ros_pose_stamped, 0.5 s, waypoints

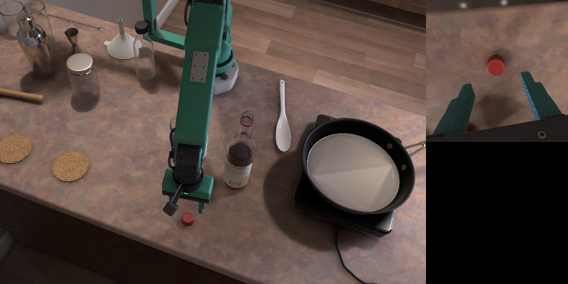R 520 125 998, 0 0 -100, 16 -99 0, 58. Camera 982 306 1969, -56 -16 -81, -35 94 6
pose: {position: {x: 0.5200, y: 0.1254, z: 0.9982}, orientation: {x: 0.997, y: 0.080, z: -0.002, w: 0.000}}
gripper: {position: 0.0584}

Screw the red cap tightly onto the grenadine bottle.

pose: {position: {x: 0.5200, y: 0.1255, z: 0.9907}, orientation: {x: 0.993, y: 0.122, z: 0.001, w: 0.000}}
